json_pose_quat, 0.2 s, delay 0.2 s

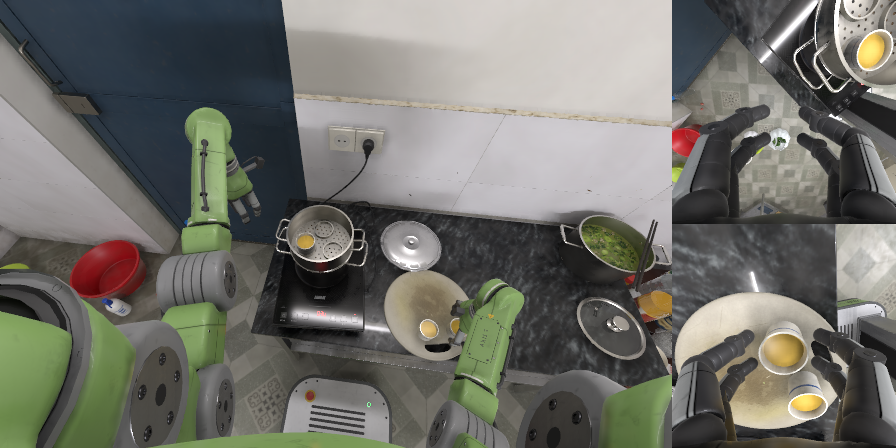R 355 -331 803, 0 0 -100, -98 18 0, 65, tips 19 -40 147, 18 41 147, -18 41 147, -18 -41 147. L 522 306 1061, -5 -6 -100, -69 -72 8, 31, tips 18 24 147, 18 -24 147, -18 -23 146, -18 24 147. Base. Camera 104 9 1667, 56 7 -83, 12 -99 0
{"right": {"position": [0.355, -0.331, 0.803], "rotation": [0.000, 0.640, -0.769, 0.002], "gripper": 0.065, "thumb": [0.019, -0.040, 0.147], "index": [0.018, 0.041, 0.147], "middle": [-0.018, 0.041, 0.147], "ring": [-0.018, -0.041, 0.147]}, "left": {"position": [0.522, 0.306, 1.061], "rotation": [0.036, 0.927, -0.374, -0.011], "gripper": 0.031, "thumb": [0.018, 0.024, 0.147], "index": [0.018, -0.024, 0.147], "middle": [-0.018, -0.023, 0.146], "ring": [-0.018, 0.024, 0.147]}, "base": [0.000, 0.000, 0.000]}

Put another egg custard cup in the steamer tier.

{"right": {"gripper": 0.052, "thumb": [0.019, -0.033, 0.147], "index": [0.018, 0.034, 0.147], "middle": [-0.018, 0.034, 0.147], "ring": [-0.018, -0.034, 0.147]}, "left": {"thumb": [0.018, 0.023, 0.147], "middle": [-0.018, -0.024, 0.147], "ring": [-0.018, 0.025, 0.146]}}
